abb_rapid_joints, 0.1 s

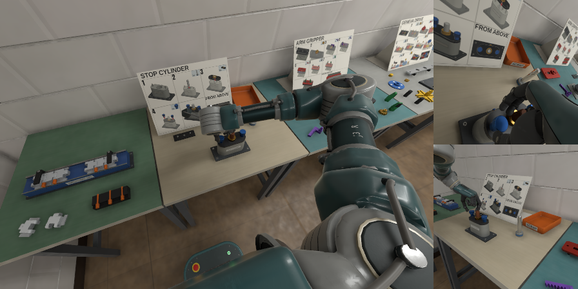R joints 81 48 -104 114 43 -91 120, 513 -189 130, 0 1 -100, 70 -71 0, 33, tips 15 23 124, 24 71 126, 7 71 125, -10 40 66, -21 39 60. Torso joints 811. Base. Head -20 55. Camera 122 -29 671, 54 -20 -82, -34 -94 0
MoveAbsJ [81.3,47.5,-104.1,114.2,42.7,-91.1,119.6], vmax, fine, tool0;
g_MoveTo 32.8;
Set_thumb [14.9,23.0,124.4];
Set_index [23.6,70.9,125.6];
Set_middle [6.8,70.8,125.5];
Set_ring [-9.8,40.3,65.6];
Set_little [-21.4,39.2,59.8];
Set_torso [810.8];
Set_base [0.0,0.0,0.0];
Set_head [-20.1,54.9];

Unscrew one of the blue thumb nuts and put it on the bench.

MoveAbsJ [78.5,39.8,-98.7,104.3,54.4,-106.0,140.5], vmax, fine, tool0;
g_MoveTo 33.4;
Set_thumb [15.0,22.9,124.4];
Set_index [23.6,70.8,125.6];
Set_middle [6.8,70.9,125.5];
Set_ring [-9.8,40.2,65.5];
Set_little [-20.8,38.9,59.3];
Set_base [0.0,-0.1,0.0];
